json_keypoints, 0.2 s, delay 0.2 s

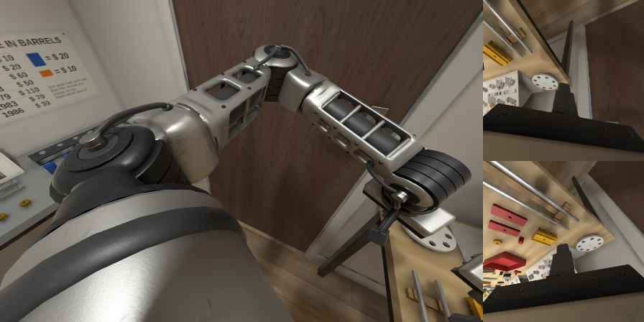R 458 -104 919, 51 -6 -86, 12 99 0, 0. L 477 53 932, 51 -6 -86, 12 99 0, 0. Base. Head 58 42. Camera 84 71 1273, 39 63 -67, 85 -53 0
{"right": {"points": [396.6, -96.8, 1021.6, 456.7, -114.4, 918.8, 459.2, -94.5, 918.8]}, "left": {"points": [415.7, 60.4, 1034.5, 478.2, 62.8, 931.6, 475.7, 42.9, 931.6]}, "base": [0.0, 0.0, 0.000], "head": [1.014, 0.732]}

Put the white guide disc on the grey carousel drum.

{"right": {"points": [449.6, -95.8, 994.6, 510.7, -115.5, 892.7, 513.9, -95.3, 892.8]}, "left": {"points": [464.1, 60.6, 1009.4, 528.2, 61.2, 907.5, 525.1, 41.0, 907.4]}, "base": [0.1, 0.0, 0.000], "head": [1.013, 0.732]}
